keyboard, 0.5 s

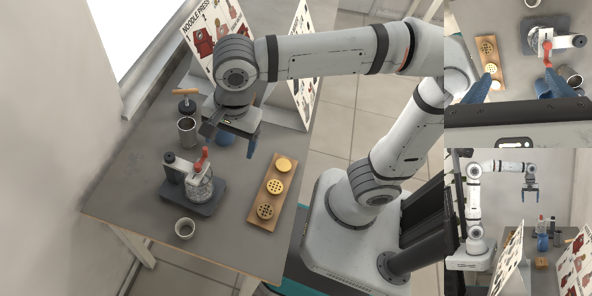R 23 517 373, 0 100 0, -91 -1 42, 90. Base. Camera 794, 1 82 58, 100 -1 0

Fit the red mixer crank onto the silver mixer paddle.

esc
